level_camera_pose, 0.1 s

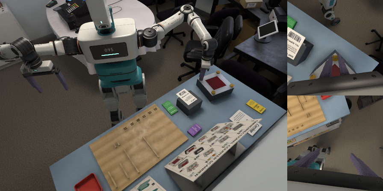R -522 624 574, 0 100 0, -100 0 -8, 128. L 334 838 810, 0 100 0, 23 0 97, 22. Base. Camera 930, -6 78 62, 100 7 0
R369656394500600500400500492128 L584709452500600500523500597022 B500500500

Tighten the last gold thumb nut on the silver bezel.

L584710452500600500567500574013
